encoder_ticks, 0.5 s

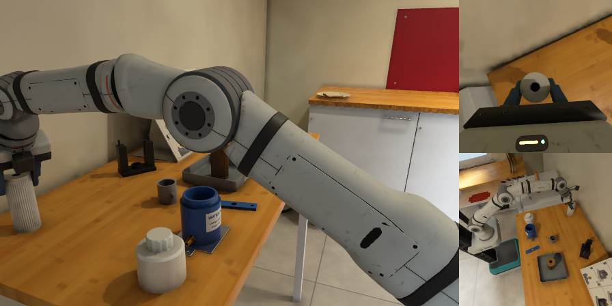R joints 8 53 45 -11 56 -156, 860 -146 104, 42 -22 -88, -46 -89 0, 52. Torso joints 405. Camera 265 350 395, 25 -91 -33, -97 -26 0
2137,2646,2555,1922,2689,269,52,405

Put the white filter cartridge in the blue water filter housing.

2137,2626,2545,1926,2718,262,42,405
